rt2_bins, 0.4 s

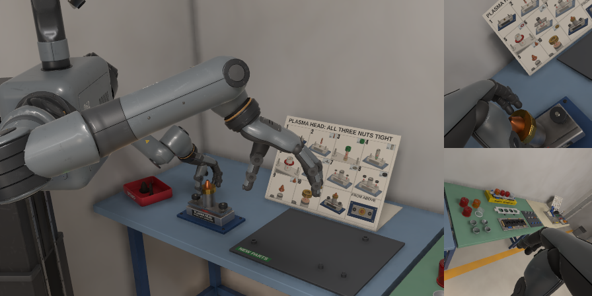R 542 -269 439, 0 0 -100, 100 0 0, 96, tips 17 -13 122, 29 106 123, 6 107 125, -18 107 121. L 302 430 110, 0 0 -100, -57 -82 0, 62, tips 17 -7 124, 27 -86 125, 6 -86 125, -13 -40 66. Camera 549 -1168 853, -11 93 -35, 99 10 -7

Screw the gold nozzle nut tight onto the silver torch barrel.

0 128 128 128 128 128 128 0 128 128 128 128 128 128 128 128 128 128 128 128 127 161 134 128 128 128 90 128 128 128 128 128 128 128 128 128 128 128 128
